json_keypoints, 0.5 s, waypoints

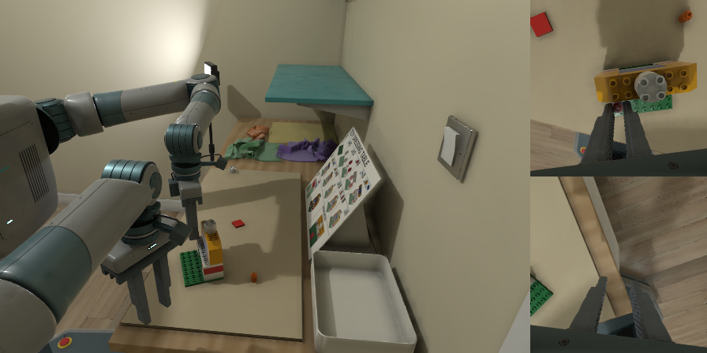R 461 -202 897, 0 0 -100, -56 -83 0, 36. L 477 69 872, 0 0 -100, 32 -95 0, 14. Base. Camera 658 -642 1384, 1 90 -44, 100 0 2
{"right": {"points": [461.5, -201.9, 1017.3, 476.8, -178.5, 897.3, 445.9, -224.8, 897.2]}, "left": {"points": [477.2, 68.5, 992.3, 482.7, 52.5, 872.3, 471.5, 85.0, 872.3]}, "base": [0.0, 0.0, 0.000]}

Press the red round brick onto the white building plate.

{"right": {"points": [461.8, -202.0, 1017.0, 477.0, -178.7, 897.1, 446.1, -225.0, 897.0]}, "left": {"points": [486.0, 70.7, 987.6, 489.2, 61.2, 867.6, 482.6, 80.5, 867.7]}}
